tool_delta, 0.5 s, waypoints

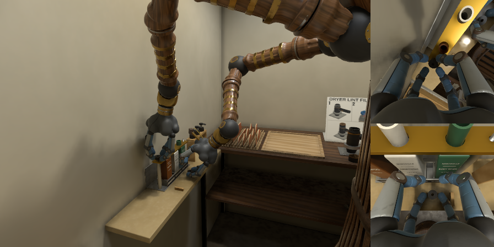R -6 516 1102, -63 72 28, 75 49 44, 54, tips 0 -37 178, 37 0 179, 0 37 179, -37 0 179. L -126 391 967, -22 97 10, 64 7 77, 34, tips 0 27 179, 27 0 179, 0 -26 179, -27 0 179. Base. Camera 552, -1 27 96, 100 4 0

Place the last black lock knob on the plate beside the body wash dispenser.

R501500500500500500482t500507499i491500498m500492498r509500498 L500500500500500500499t500500500i500500499m500500500r500500499 B500500500
